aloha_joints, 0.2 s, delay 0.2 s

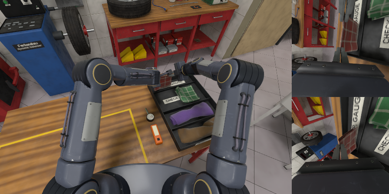R joints 2 56 -10 66 44 36 21, 715 -163 141, 50 50 -71, -70 -25 -67, 4. L joints -19 64 10 75 -95 30 17, 681 -62 142, 71 -13 -69, -70 -25 -67, 3. Torso joints 569. Base. Head 0 52. Camera 50 -1 756, 61 0 -79, 0 -100 0
[-0.340, 1.115, 0.177, 1.311, -1.658, 0.524, 0.302, 0.03, 0.032, 0.982, -0.177, 1.150, 0.772, 0.633, 0.370, 0.03, 0.569, 0.000, 0.000, 0.000, 0.001, 0.909]

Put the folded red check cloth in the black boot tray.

[-0.359, 1.096, 0.178, 1.366, -1.663, 0.536, 0.347, 0.00, 0.047, 0.936, -0.165, 1.242, 0.777, 0.603, 0.333, 0.00, 0.569, 0.000, 0.000, 0.000, 0.002, 0.909]
